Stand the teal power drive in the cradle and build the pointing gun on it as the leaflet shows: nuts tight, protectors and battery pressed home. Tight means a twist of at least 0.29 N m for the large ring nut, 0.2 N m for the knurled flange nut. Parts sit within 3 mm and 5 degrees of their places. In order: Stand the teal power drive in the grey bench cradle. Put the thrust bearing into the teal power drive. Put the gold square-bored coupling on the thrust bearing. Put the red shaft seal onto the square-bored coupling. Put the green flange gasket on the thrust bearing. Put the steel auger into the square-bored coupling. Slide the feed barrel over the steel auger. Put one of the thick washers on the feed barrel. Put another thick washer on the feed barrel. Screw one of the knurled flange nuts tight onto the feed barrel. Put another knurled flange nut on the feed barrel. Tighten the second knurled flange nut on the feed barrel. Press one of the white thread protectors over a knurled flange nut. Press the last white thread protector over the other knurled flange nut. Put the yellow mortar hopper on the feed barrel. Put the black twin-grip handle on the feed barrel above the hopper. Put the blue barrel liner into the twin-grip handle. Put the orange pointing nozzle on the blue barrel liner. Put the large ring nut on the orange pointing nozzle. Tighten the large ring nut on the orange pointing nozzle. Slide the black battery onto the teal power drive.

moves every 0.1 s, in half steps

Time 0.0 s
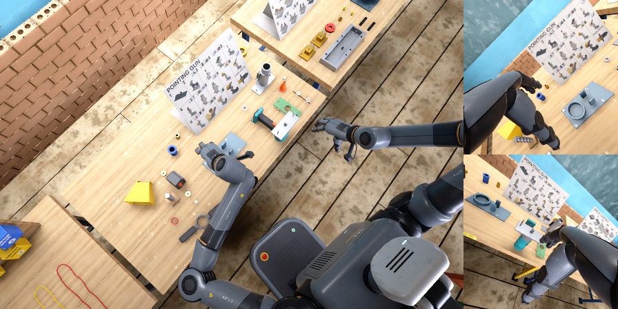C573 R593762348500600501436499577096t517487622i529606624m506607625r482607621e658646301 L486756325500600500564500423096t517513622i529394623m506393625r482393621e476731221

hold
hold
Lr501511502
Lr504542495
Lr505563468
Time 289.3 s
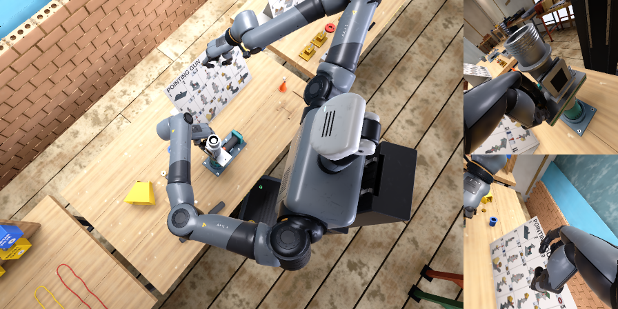C573 R486743417499600500400499494016t517524608i526568609m506544575r487540566e591656415 L474780349505600493410501457011t518467623i525442623m506438625r486458556e469708264

hold
Lt499481494i500507498m500512495
Lt500500501i500501500m500501500
Lt500501500i500499500m500499500
L500500502t500500499i500499500m500498500
Lt500500499i500498500m500498500
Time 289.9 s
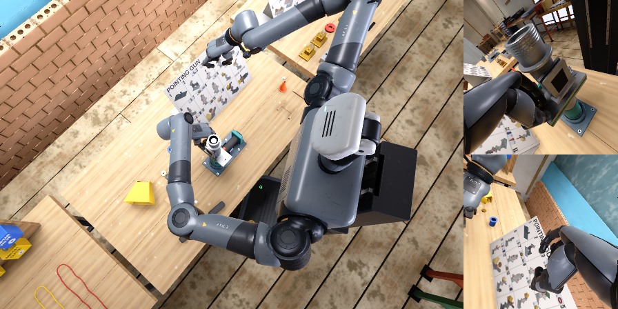C573 R486743417499600500400499494016t517524608i526568609m506544575r487540566e591656415 L474780350504600493410501457016t519470624i525440624m506436625r486458556e469708264

Lt500501499i500498499m500498499
Lt499506500i501492500m500493500r500501504
Lt498507500i501490500m500495500r500502506
Li501493501m500497500r500502508
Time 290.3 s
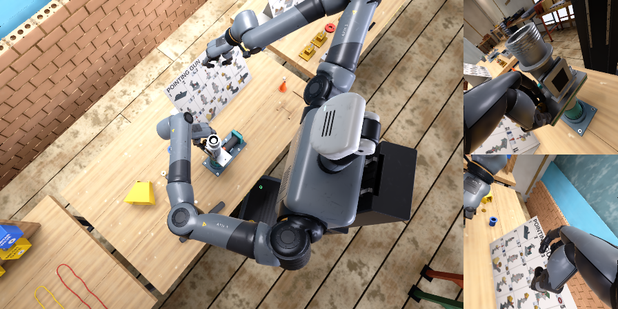C573 R486743417499600500400499494016t517524608i526568609m506544575r487540566e591656415 L474780350504600493410501457027t518475623i525432624m506430625r487459560e469708264

Lt499501501i500498501
Lr500500504
Lt500499500
Li500501500
Lr500500501
hold
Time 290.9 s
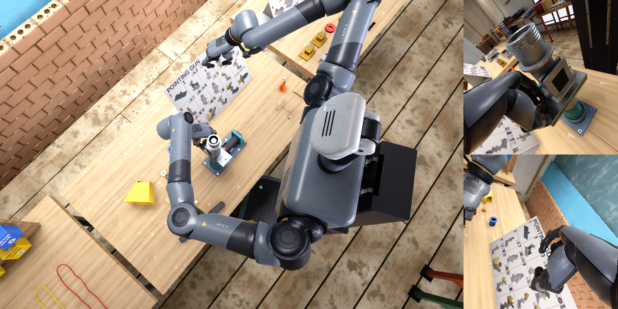C573 R486743417499600500400499494016t517524608i526568609m506544575r487540566e591656415 L474780350504600493410501457029t517476623i526430625m506430625r487460567e469708264

hold
L500500500500498500500
L500500500500490500500
L500500498500456502500e488492454
L500500498500420502500
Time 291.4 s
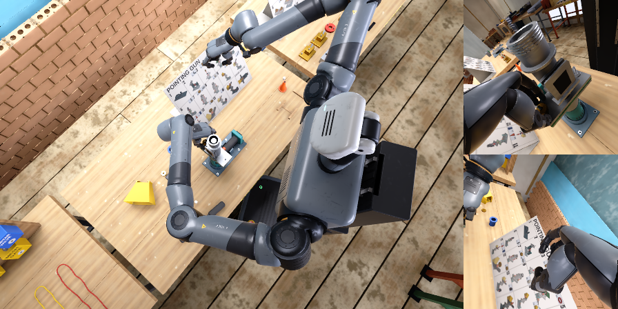C573 R486743417499600499400499494016t517524608i526568609m506544575r487540566e591656415 L474780350505600493417500444029t517476623i526430625m506430625r487460567e468707260

L500500496500410500500
L500500496502414500500e488470434
L502498500502436500500
L502498502502472498500
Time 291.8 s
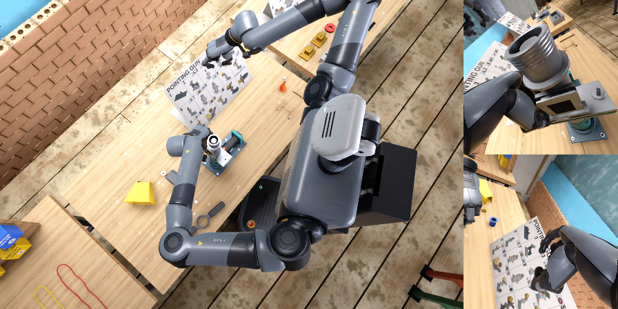C573 R486743417499600500400499494016t517524608i526568609m506544575r487540566e591656415 L474780349508600497463500407029t517476623i526431625m506430625r487460567e466702246

hold
hold
hold
hold
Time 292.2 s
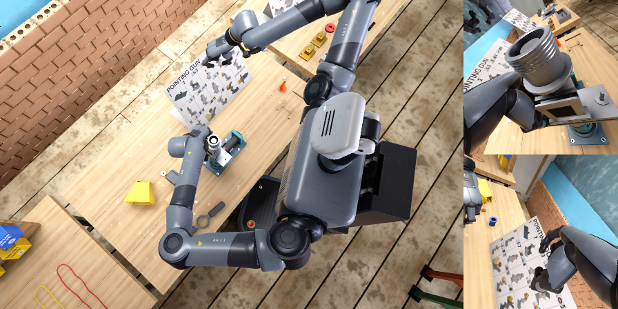C573 R486743417499600499400499494016t517524608i526568609m506544575r487540566e591656415 L474780350509600497465500406029t517476623i526431625m506430625r487460567e466702246

L500498500t500498500i500503500m500503500
Lt500495500i499506500m500505500
Lm500505500
Lt500496500i499506500m500505500
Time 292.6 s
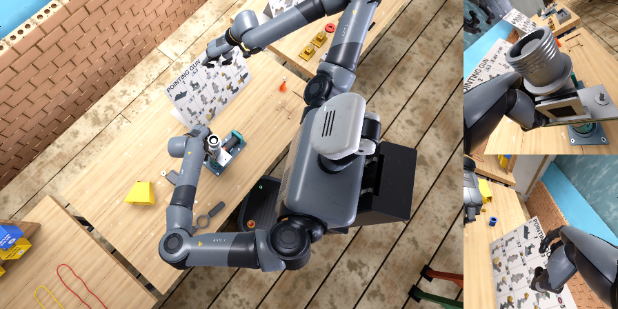C573 R486743417499600500400499494016t517524608i526568609m506544575r487540566e591656415 L474780350509600497465500406021t517473623i525435625m506435625r487460567e466702246

Lt500496500i499506500m500505500
Li500501500m500505500
Lt501487496i499507497m500506497r500500499
Lt503473489i499514494m500512493r500500497
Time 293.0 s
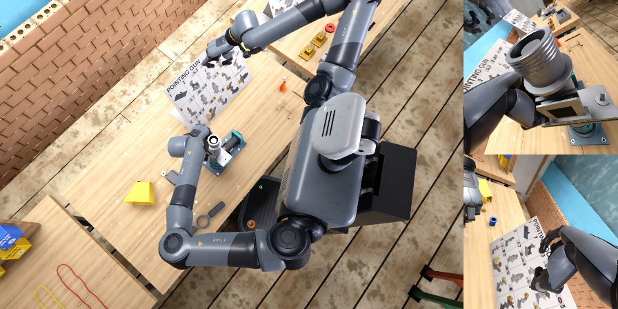C573 R486743417499600500400499494016t517524608i526568609m506544575r487540566e591656415 L474780350509600497465500406015t517470623i525438625m506437625r487460566e466702246

L500502498500502500500t504468486i499517493m500515492
L498500500500516502500r500500497
L498498500500534500500t503469486i499518493m500517492r500500497
L498498500500542500500t502467484i498518493m500519491r500500497
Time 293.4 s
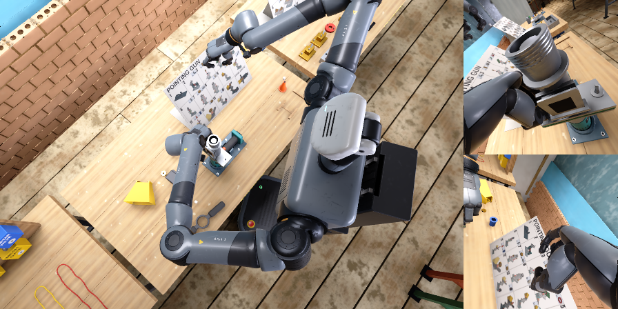C573 R486743417499600500400499494016t517524608i526568609m506544575r487540566e591656415 L474780350508600496450500413011t520467622i525441624m506437624r487460562e466703248

L498498502500544500500r500500497
L498498502500544500500t500467484r500500497
L498498500500540500500
L498498502500526500500r500499498
